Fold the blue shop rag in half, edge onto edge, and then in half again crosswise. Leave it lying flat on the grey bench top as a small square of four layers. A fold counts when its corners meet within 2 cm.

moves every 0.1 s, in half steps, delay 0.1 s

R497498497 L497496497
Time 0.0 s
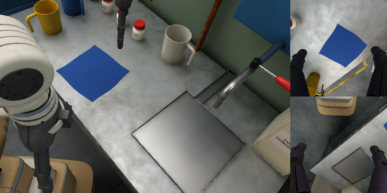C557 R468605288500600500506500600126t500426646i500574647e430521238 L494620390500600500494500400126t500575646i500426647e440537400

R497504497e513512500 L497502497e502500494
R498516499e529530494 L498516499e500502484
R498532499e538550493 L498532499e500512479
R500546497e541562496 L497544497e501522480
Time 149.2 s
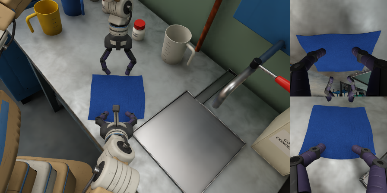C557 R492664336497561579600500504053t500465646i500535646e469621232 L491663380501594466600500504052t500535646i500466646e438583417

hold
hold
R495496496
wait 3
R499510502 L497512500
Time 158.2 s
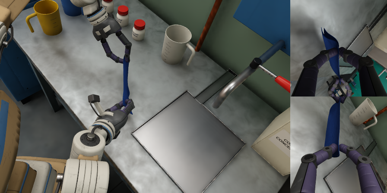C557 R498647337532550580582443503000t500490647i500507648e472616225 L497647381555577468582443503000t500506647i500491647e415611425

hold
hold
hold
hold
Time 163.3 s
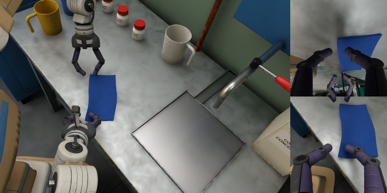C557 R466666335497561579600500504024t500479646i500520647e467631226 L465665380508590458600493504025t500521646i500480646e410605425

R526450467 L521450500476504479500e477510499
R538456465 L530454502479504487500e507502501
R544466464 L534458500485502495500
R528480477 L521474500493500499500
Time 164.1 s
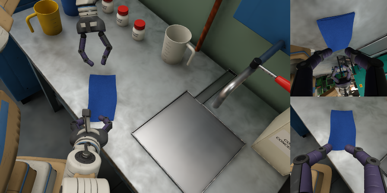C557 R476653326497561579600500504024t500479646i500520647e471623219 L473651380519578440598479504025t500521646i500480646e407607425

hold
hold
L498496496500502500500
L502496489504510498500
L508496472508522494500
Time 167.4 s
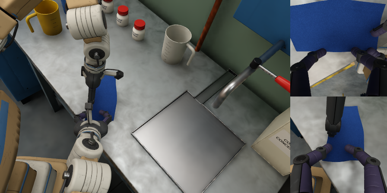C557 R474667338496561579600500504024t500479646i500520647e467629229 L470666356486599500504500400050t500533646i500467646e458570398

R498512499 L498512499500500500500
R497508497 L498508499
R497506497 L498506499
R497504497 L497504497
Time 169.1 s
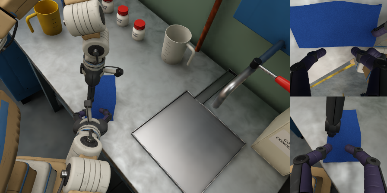C557 R475663338497561579600500504024t500479646i500520647e468626229 L470662356486599500504500400050t500533646i500467646e456568399

R497496497 L497494497t500506500i500494500
R498490490503500500500 L501488498t500515500i500485500
R500482482506500500500 L506482500500500503500
R504478474507500501500 L511480502500500506500
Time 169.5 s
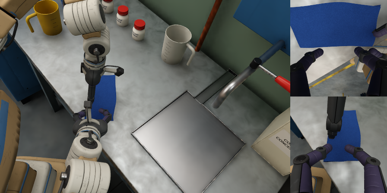C557 R475662337497560580600500504024t500479646i500520647e468627228 L471661356486599500504500400069t500544646i500458647e456568399

R507478467507500501500 L519482506
R511480462507500501500 L526486507500500503500
R514484462507500501500 L529490506500500503500
R516488461508500499500 L530494508500500503500
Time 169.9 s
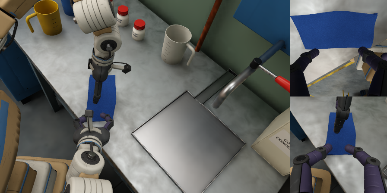C557 R477657330497556583600500504024t500479646i500520647e469628220 L476657357482598499504500400080t500548646i500452646e456566397

R516490463508500499500 L528496508500500503500
R515494468507500501500 L522496505500500503500
R512498474507500501500 L517498504500500503500
R505498485 L509498502
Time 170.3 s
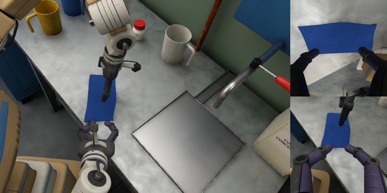C557 R481656322497551586600500504024t500479646i500520647e468630211 L482657359480598499504500400080t500548646i500452646e458566394

hold
hold
hold
L497498497
L493510496501500498500
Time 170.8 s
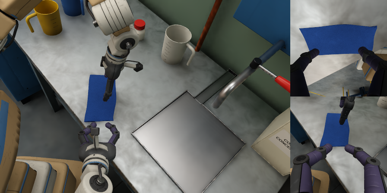C557 R481656322497550586600500504024t500479646i500520647e468631210 L482657360479598499504500400080t500548646i500452646e459566394

L488524495
L487534497500500497500
L487540497
L490538497501500496500
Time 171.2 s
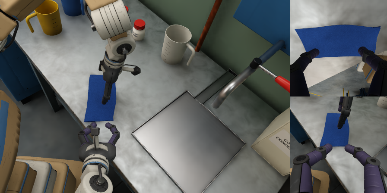C557 R481656322497550586600500504024t500479646i500520647e468631210 L481662359480598499504500400080t500548646i500452646e460569394

L493532496
L494526498500500497500
L498518499
L498512499
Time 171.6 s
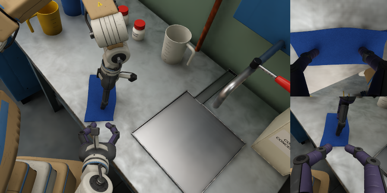C557 R481656322497550586600500504024t500479646i500520647e468631210 L480670359482598500504501400080t500548646i500452646e462572395

L498510499i500500501
L499506502
L499504502i500501502
Lt500501501
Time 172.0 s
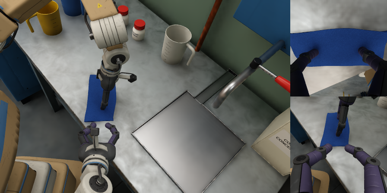C557 R481656321496550587600500504024t500479646i500520647e468631210 L480670359483598500504501400080t500548646i500451645e462573394

L498504499
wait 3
L497504500
L497504500500500500500
L498504499
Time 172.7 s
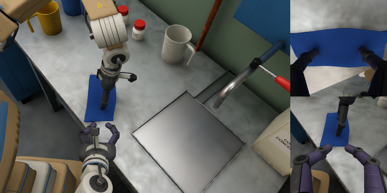C557 R481656321497550587600500504024t500479646i500520647e468631210 L480670359483598500504501400080t500548646i500452646e462572395

hold
hold
Lt500488500i500512500
hold
hold
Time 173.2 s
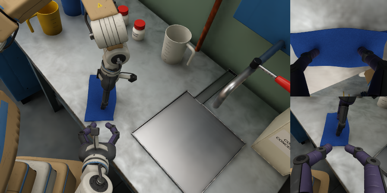C557 R481656321497550587600500504024t500479646i500520647e468631210 L480670359482598501504501400073t500544646i500455646e462572394

hold
hold
hold
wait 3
Lt500485500i500517501
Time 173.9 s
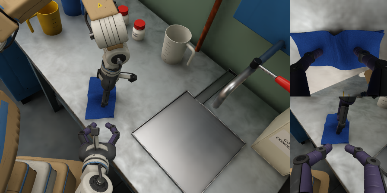C557 R481656321497550586600500504024t500479646i500520647e468631210 L480670359482598500504501400062t500538646i500460646e462572394

hold
hold
Li500508500
hold
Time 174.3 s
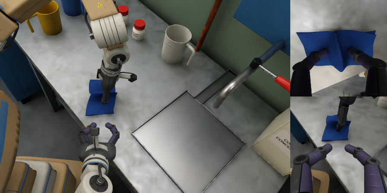C557 R481656321497550586600500504024t500479646i500520647e468631210 L480670359483598501504501400037t500526646i500473647e462572394

hold
hold
hold
hold
Lt500487500i500514500
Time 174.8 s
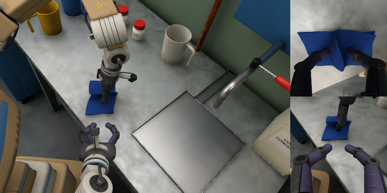C557 R481656321497550586600500504024t500479646i500520647e468631210 L480670359483598500504501400034t500525646i500475646e462572394

hold
hold
hold
hold
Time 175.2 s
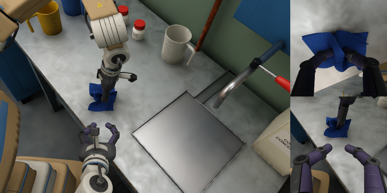C557 R481656321497550587600500504024t500479646i500520647e468631210 L480670359483598500504501400012t500514647i500485646e462572394

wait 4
L497504500t500492497i500509497
Lt500485493i500520491
L496502499t500477488i500531483
Lt500474485i500536477
Lt500473484i500537475
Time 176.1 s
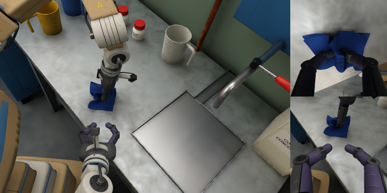C557 R481656322496550586600500504024t500479646i500520647e468631210 L480670359482598500504501400003t500510645i500490644e462572395

L497500500t500472482i500537474
L497498500
L497494500500500500500
L497486500494500500500
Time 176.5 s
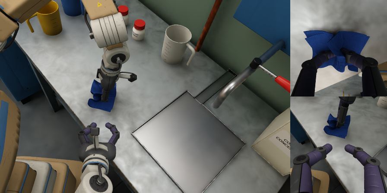C557 R481656322497550586600500504024t500479646i500520647e468631210 L480670359483598500504501400001t500509644i500492643e462572395

L497474500487500500500
L497460500479500497500t500475485i500534478
L497452497470500498500t500480489i500527485
L497448495463500500500t500485493i500519491
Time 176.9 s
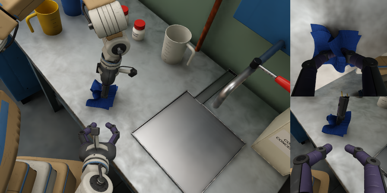C557 R481656322496550586600500504024t500479646i500520647e468631210 L480665359484598490504491401001t500509644i500492643e456572401

L499446492457500500500t500483492i500522489
L500454487457500500500t500480489i500526485
L499460483456500499500t500477487i500530482
L499468480457500497500t500474484i500534478
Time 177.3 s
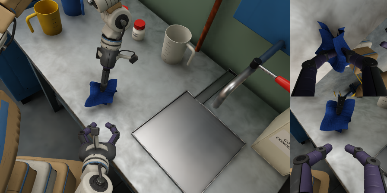C557 R481656322497550586600500504024t500479646i500520647e468631209 L480654356484591461504461408001t500509645i500492644e444576412

L499478480457500497500t500479488i500527484
L499488483459500499500t500485493i500519491
L499494486463500500500t500487494i500516493
L497498492477500499500
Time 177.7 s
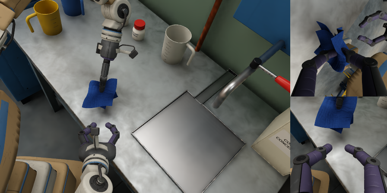C557 R481656322497550586600500504024t500479646i500520647e468631209 L480649352486574434503434425001t500510645i500492644e437585418

hold
hold
L498496496500500500500
hold
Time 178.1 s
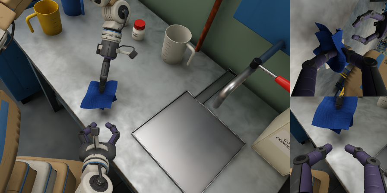C557 R481656322497550586600500504024t500479646i500520647e468631209 L480649351486567427503426432001t500510645i500492644e435588420

hold
hold
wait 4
R495500503506502500500 L496510502490500499500
R491504511511504499500e491520495 L498522506482500500500
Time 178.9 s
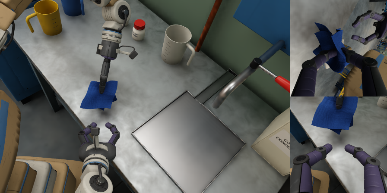C557 R481656322496550586600500504024t500479646i500520647e468631209 L480649351486567427503426432001t500510645i500492644e435588420

R488506516511506499500e489526498 L497526513482500500500
R488506516511506499500 L497524521484500500500
R486508519514506499500 L495518530487500500500
R485508521514508499500 L496514536493500499500
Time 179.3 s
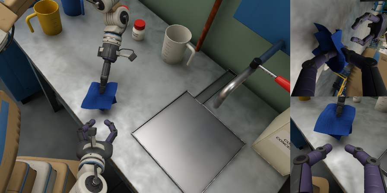C557 R480658325500543590600500500024t500479646i500520647e465637209 L480654354486556419503418443001t500510645i500492644e434593421

R483508523513508500500 L496514541
R486510522513506500500 L496514541500500500500
R486510522513506498500 L496512541
R486508519513506498500 L497512540
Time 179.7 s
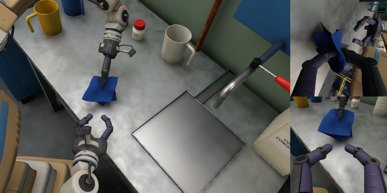C557 R477660331505534594600500495024t500479646i500520647e460645211 L480658363486553417502416446001t500510645i500492644e434594421

R487506515513506500500 L497512534503500500500e515482492
R491504511511506499500 L495510527506500500500e512482492
R493500505507504498500 L497504516e511490491
R496498502 Le508498494
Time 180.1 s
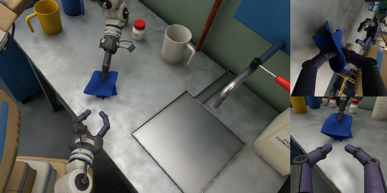C557 R475662335509526596600500491024t500479646i500520647e455651213 L479661371486555417502417445001t500510645i500492644e436591420

hold
hold
L496496499
R498496493 L496492499502502501500
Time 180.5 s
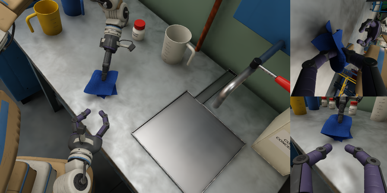C557 R475662335510525596600500490024t500479646i500520647e454652213 L479662372486555418502417444001t500510645i500492644e436591420

R502494473 L498480493502508501500
R506490450 L497466485502516501500
R509486431 L494460474502518501500
R510484421e501486432 L489462464499518502500
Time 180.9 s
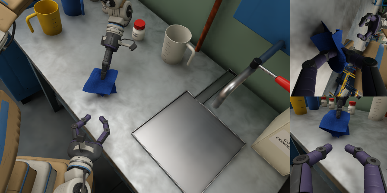C557 R476661328510525596599500490024t500479646i500520647e454652208 L479657370479556420499418443001t500510645i500492644e439587418

R509482416e497480424 L484468454499520502500
R510482411e493478423 L482474447500520503500
R512482410e487478423 L480480441500518503500
R512482410e485476426 L478484436500518500500
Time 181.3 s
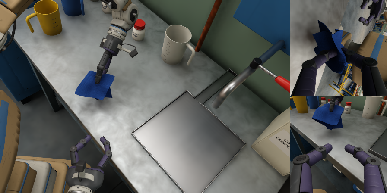C557 R479657309510525596599500490024t500479646i500520647e453649191 L476651360467556424492418444001t500510645i500492644e443583415

R512484413e481474431 L477488435500518500500t500485493i500519491
R511486420e480474438 L475490434500518503500t500482491i500523488
R509486428e480474446 L474496432500518503500t500479488i500527484
R507488443 L472500431499518502500t500476486i500531480
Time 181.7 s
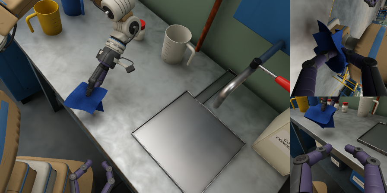C557 R482655290510525596599500490024t500479646i500520647e448643175 L471650345455555430485418445001t500509645i500492644e448582412

R505490467 L472504434500516500500t500474484i500535477
R499496489 L473508440502516501500t500471481i500538473
L475514444500518503500
L478522449499518502500
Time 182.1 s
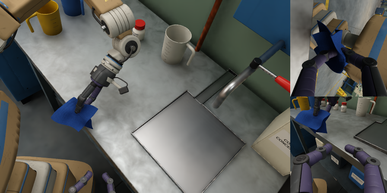C557 R482653284510525596599500490024t500479646i500520647e446640169 L465652331445555437478418447000t500509645i500492644e456582406

L478530458499516502500t500472482
L484534470500516500500
L489538482500518500500
L495536490500516500500t500476486i500532480
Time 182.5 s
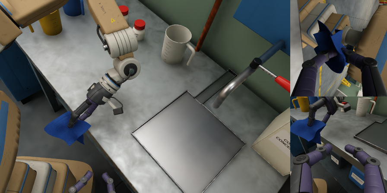C557 R483653284510525596599500490024t500479646i500520647e446640169 L461659323436554446472418450000t500509645i500492644e466584396

L498522496500510500500t500482491i500525487
Lt500487494i500517492
hold
hold
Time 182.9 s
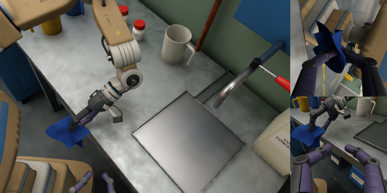C557 R483653284510525596600500490024t500479646i500520647e446640169 L461663323433554450469418452001t500509645i500492644e471586390

hold
hold
R500498500
hold
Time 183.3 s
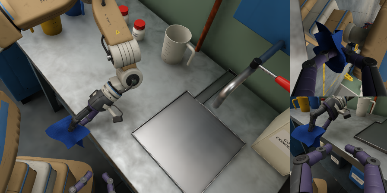C557 R483653284510525596599500490024t500479646i500520647e446640169 L461663323433554450469418452001t500509645i500492644e470585391

hold
hold
L504500511
L512504523
L515506529
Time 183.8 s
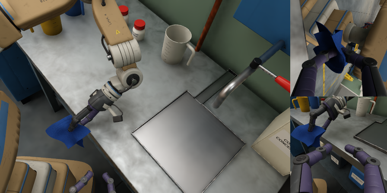C557 R483654284510525596600500490024t500479646i500520647e446640169 L461663324433554450469418452001t500509645i500492644e470585391

L515506526
L515504526
L515500526501498498500
L513498527
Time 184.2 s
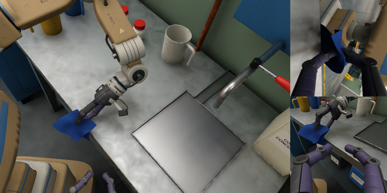C557 R483654285510525596599500490024t500479646i500520647e446640169 L465665330433554449469418452001t500509645i500492644e470585390

L513500527498498499500
L515500526498498499500
L515498526500498497500
L515498526501498498500
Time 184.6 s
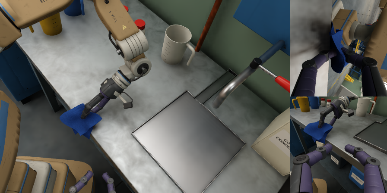C557 R483654285510525596599500490024t500479646i500520647e446640169 L469665336435555448470418452001t500509645i500492644e470584391

L513500525501496498500
L512498526501498496500
L513498527501498496500
L515498526503498497500
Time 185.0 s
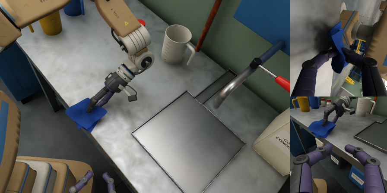C557 R483654285510525596599500490024t500479646i500520647e446640169 L472666342437556447469418451001t500509645i500492644e469583392

L515500526503496497500
L513500525
L513498525501498496500
L515498526501498496500
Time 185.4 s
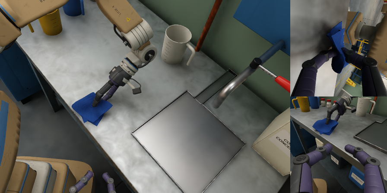C557 R483654285510525596599500490024t500479646i500520647e446640169 L476666348439558446469420450001t500509645i500492644e469582392

L515498526501498496500
L511498520503498497500
L508498518503498497500e502496494
L507498517e503494497
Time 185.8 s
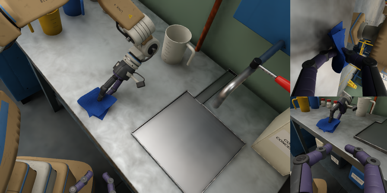C557 R483654285510525596599500490024t500479646i500520647e446640169 L479666353442560445467421448001t500509645i500492644e468582392

L507498514501498498500
L503498508
hold
hold
